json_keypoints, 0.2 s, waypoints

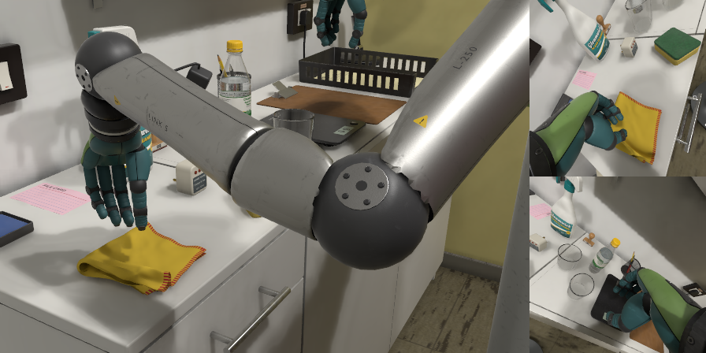R 419 -188 230, -1 0 -100, 99 -16 -1, 39, tips 15 20 124, 21 73 126, 4 74 125, -12 75 121, -27 76 109. L 530 323 71, -20 12 -97, -70 68 23, 16, tips 15 -31 124, 21 -63 125, 4 -62 125, -12 -63 121, -27 -65 110. Camera 102 898 424, 36 -85 -39, -92 -40 1
{"right": {"points": [419.9, -188.1, 349.8, 390.1, -183.0, 230.0, 448.2, -192.4, 229.6], "thumb": [15.2, 19.8, 124.2], "index": [21.4, 73.4, 125.7], "middle": [3.7, 73.8, 125.4], "ring": [-12.2, 74.6, 121.3], "little": [-27.4, 76.3, 108.9]}, "left": {"points": [554.3, 307.8, 187.4, 517.5, 335.0, 75.0, 542.6, 310.4, 66.6], "thumb": [15.2, -31.3, 124.2], "index": [21.1, -62.5, 124.8], "middle": [4.0, -62.4, 124.9], "ring": [-12.1, -63.2, 121.2], "little": [-27.3, -64.9, 109.5]}}

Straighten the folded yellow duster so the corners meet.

{"right": {"points": [420.0, -188.0, 349.8, 390.2, -183.0, 230.0, 448.3, -192.4, 229.6], "thumb": [15.1, 19.5, 123.8], "middle": [3.5, 73.3, 125.4], "ring": [-12.2, 74.6, 121.2]}, "left": {"points": [522.1, 312.2, 186.0, 498.2, 340.0, 70.3, 517.4, 309.8, 64.7], "thumb": [15.1, -30.6, 124.3], "index": [21.1, -62.6, 124.8], "middle": [4.0, -62.6, 124.7], "little": [-27.2, -65.0, 109.5]}}
